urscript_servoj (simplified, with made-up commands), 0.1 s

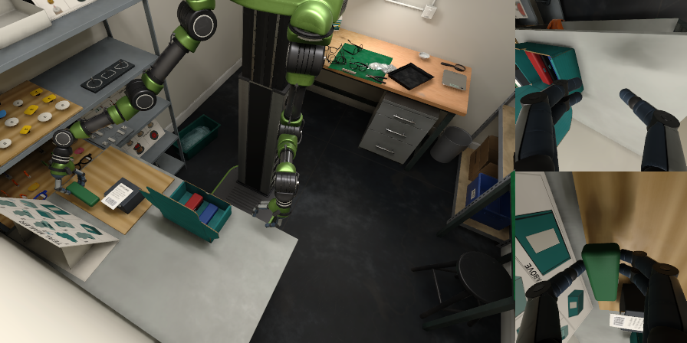R joints 31 42 38 40 -46 131, 704 -509 889, 14 13 -98, -99 0 -14, 44, tips 0 -30 144, 12 32 146, -12 31 147. L joints 20 -9 117 -5 -89 -110, 442 287 925, 24 -47 -85, 14 88 -45, 54, tips 0 36 145, 12 -35 146, -12 -35 146. Torso joints 710. Base. Camera 957 467 1979, -55 -24 -80, -47 88 6
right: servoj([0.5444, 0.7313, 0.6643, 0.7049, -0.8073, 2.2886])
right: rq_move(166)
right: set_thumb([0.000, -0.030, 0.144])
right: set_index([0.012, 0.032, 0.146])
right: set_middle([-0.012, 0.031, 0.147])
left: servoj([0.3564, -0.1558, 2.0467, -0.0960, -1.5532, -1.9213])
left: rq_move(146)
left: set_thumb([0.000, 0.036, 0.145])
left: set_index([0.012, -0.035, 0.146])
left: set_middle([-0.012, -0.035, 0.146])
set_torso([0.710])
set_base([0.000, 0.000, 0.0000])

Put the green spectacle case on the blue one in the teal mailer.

right: servoj([0.5465, 0.7354, 0.6621, 0.7021, -0.8121, 2.2906])
right: rq_move(195)
right: set_thumb([0.000, -0.004, 0.136])
right: set_index([0.012, 0.010, 0.141])
right: set_middle([-0.012, 0.008, 0.140])
left: servoj([0.3555, -0.1553, 2.0453, -0.0968, -1.5524, -1.9203])
left: rq_move(145)
left: set_index([0.012, -0.035, 0.147])
set_base([0.000, 0.000, -0.0003])
